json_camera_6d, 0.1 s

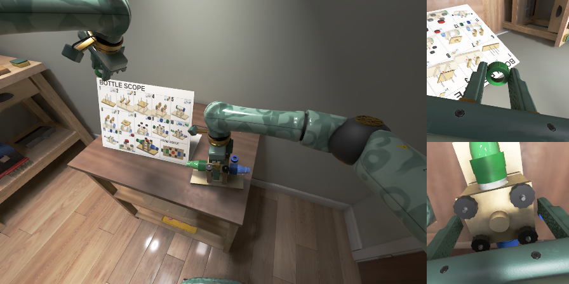R 16 76 577, 0 67 74, 12 -73 67, 106. L -330 -209 474, -60 23 77, -57 -80 -20, 30. Base. Head 3 48. Camera 1334, 0 -67 -74
{"right": {"position": [0.016, 0.076, 0.577], "rotation": [-0.992, -0.089, 0.085, 0.123, -0.734, 0.668], "gripper": 0.106}, "left": {"position": [-0.330, -0.209, 0.474], "rotation": [-0.562, 0.558, -0.610, -0.569, -0.797, -0.205], "gripper": 0.030}, "base": [0.000, 0.000, 0.000], "head": [0.052, 0.833]}

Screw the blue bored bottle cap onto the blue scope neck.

{"right": {"position": [0.016, 0.075, 0.577], "rotation": [-0.992, -0.090, 0.084, 0.123, -0.734, 0.668], "gripper": 0.066}, "left": {"position": [-0.330, -0.209, 0.474], "rotation": [-0.562, 0.558, -0.610, -0.569, -0.797, -0.205], "gripper": 0.027}, "base": [0.000, 0.000, 0.001], "head": [0.052, 0.833]}
